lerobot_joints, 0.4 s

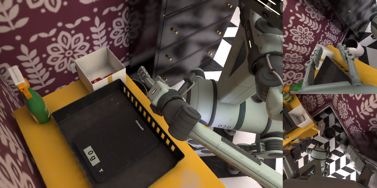R joints 151 33 -102 83 126 -101 53, 480 -124 1164, 33 8 -94, 2 -100 -8, 116. L joints 62 102 -51 123 -29 51 -98, 443 238 942, 38 -83 -42, -80 -7 -59, 55. Torso joints 205. Camera 426 675 1466, 5 -57 -82, -99 -16 4
{"right_j1.pos": 151.4, "right_j2.pos": 32.7, "right_j3.pos": -102.2, "right_j4.pos": 83.5, "right_j5.pos": 126.5, "right_j6.pos": -101.4, "right_j7.pos": 52.6, "right_grip.pos": 100, "left_j1.pos": 61.8, "left_j2.pos": 101.6, "left_j3.pos": -50.6, "left_j4.pos": 123.4, "left_j5.pos": -28.6, "left_j6.pos": 50.9, "left_j7.pos": -98.1, "left_grip.pos": 48, "t1.pos": 205.5}

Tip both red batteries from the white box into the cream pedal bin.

{"right_j1.pos": 151.4, "right_j2.pos": 32.7, "right_j3.pos": -102.2, "right_j4.pos": 83.4, "right_j5.pos": 126.5, "right_j6.pos": -101.5, "right_j7.pos": 52.6, "right_grip.pos": 100, "left_j1.pos": 58.2, "left_j2.pos": 86.7, "left_j3.pos": -49.8, "left_j4.pos": 120.7, "left_j5.pos": -37.4, "left_j6.pos": 36.6, "left_j7.pos": -75.0, "left_grip.pos": 48, "t1.pos": 205.5}
